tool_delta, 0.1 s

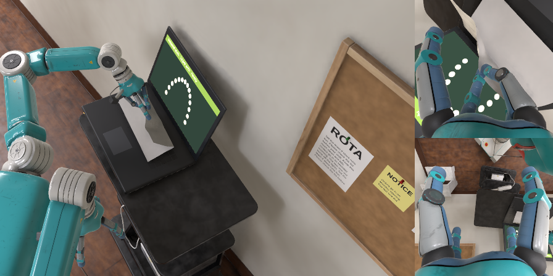R -196 1017 392, 0 100 0, 10 0 99, 126, tips 0 -73 123, 72 0 123, 0 72 123, -72 0 123. L -120 1299 947, 51 81 -29, -84 40 -37, 0, tips 0 4 124, 75 0 122, 0 -4 127, -82 0 119. Camera 2533, 6 84 54, 100 -7 0

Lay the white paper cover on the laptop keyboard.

R500500500 L495512512t500473479i500500500m500542465r498500498
